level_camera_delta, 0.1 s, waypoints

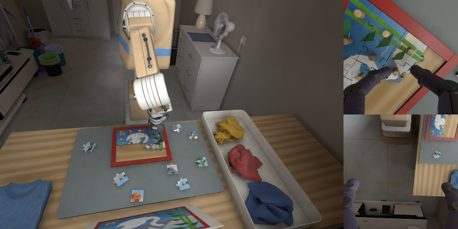R -390 189 858, 0 100 0, 19 0 -98, 126, tips 0 -74 146, 0 74 147. L -14 731 588, 0 100 0, 76 0 -65, 29, tips 0 23 146, 0 -22 146. Base. Camera 805, 7 68 73, 100 -10 0

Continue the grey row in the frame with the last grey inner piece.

R500500500500500500500 L512500506500511501501t500501500i500499500 B500500500
